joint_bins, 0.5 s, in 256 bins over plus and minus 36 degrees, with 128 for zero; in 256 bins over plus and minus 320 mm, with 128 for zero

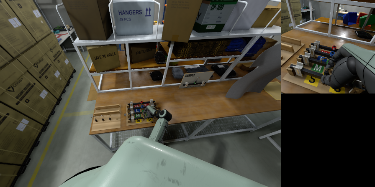R joints 98 10 93 41 -84 -23, 182 -496 101, 42 22 -88, 45 -89 -1, 9, tips 20 36 149, 21 75 149, 8 53 77, -13 51 69. Torso joints 821. Base. Head -69 49. Camera 58 -73 911, 24 -61 -75, -93 -36 0

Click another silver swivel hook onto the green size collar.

132 140 153 129 97 149 31 128 127 128 128 129 128 128 128 132 128 127 131 128 128 128 128 128 128
